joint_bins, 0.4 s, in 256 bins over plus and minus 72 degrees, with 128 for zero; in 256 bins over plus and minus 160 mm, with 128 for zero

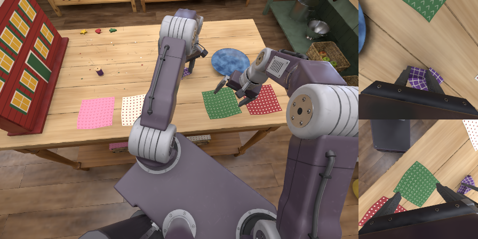R joints -35 43 81 15 46 10, 438 135 93, 5 26 -97, -26 94 24, 110. L joints 25 59 65 -4 59 51, 483 405 16, -8 4 -100, -95 28 9, 46. Torso joints 607. Camera -11 41 698, 34 28 -90, 64 -77 0

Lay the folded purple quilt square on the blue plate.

128 128 128 128 128 128 255 130 124 136 129 122 126 107 128
